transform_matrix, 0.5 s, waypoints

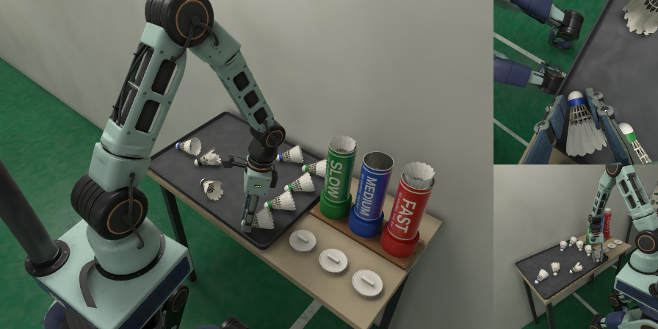R 333 -84 35, -24 12 -96, 81 58 -13, 36. Camera -214 -517 845, 60 46 -66, 56 -82 -6
matrix: -0.539 0.807 -0.242 0.333 0.809 0.576 0.116 -0.084 0.233 -0.133 -0.963 0.035; gripper: 0.036

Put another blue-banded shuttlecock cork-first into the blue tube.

matrix: -0.537 0.810 -0.237 0.333 0.815 0.570 0.102 -0.084 0.218 -0.138 -0.966 0.037; gripper: 0.021
